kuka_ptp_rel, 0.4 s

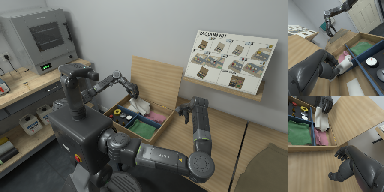R joints 87 74 -70 101 105 -69 -25, 470 -332 188, 0 0 -100, 64 77 0, 58, tips 15 10 125, 21 83 125, 4 83 125, -12 83 122, -28 86 110. L joints 61 34 -41 83 106 -78 -55, 514 95 145, 0 -37 -93, 0 93 -37, 0, tips 15 -39 124, 21 -55 125, 4 -52 127, -13 -48 122, -28 -49 110. Torso joints 247. Base. Camera -216 -576 903, 63 49 -60, 58 -81 -6

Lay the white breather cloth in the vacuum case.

L: PTP_REL {A1 -0.33, A2 1.85, A3 -0.94, A4 -0.42, A5 -1.71, A6 -1.83, A7 -1.41}
